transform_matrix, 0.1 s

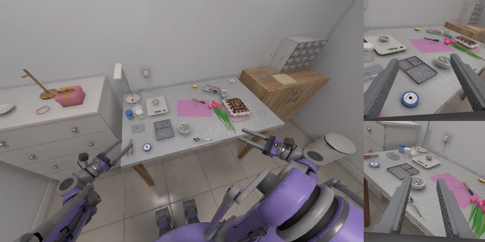R 261 -383 270, 80 58 -17, 60 -78 16, 39. L 399 169 220, 68 -72 -12, -67 -68 30, 80. Camera 34 -21 750, 62 -17 -77, -27 -96 0
right matrix: 0.039 0.601 0.798 0.261 0.225 -0.784 0.579 -0.383 0.974 0.157 -0.166 0.270; gripper: 0.039
left matrix: 0.297 -0.668 0.682 0.399 0.127 -0.680 -0.722 0.169 0.946 0.301 -0.117 0.220; gripper: 0.080

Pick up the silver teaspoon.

right matrix: 0.076 0.663 0.745 0.298 0.266 -0.734 0.625 -0.371 0.961 0.151 -0.232 0.237; gripper: 0.030
left matrix: 0.297 -0.669 0.682 0.399 0.127 -0.680 -0.722 0.169 0.946 0.301 -0.117 0.220
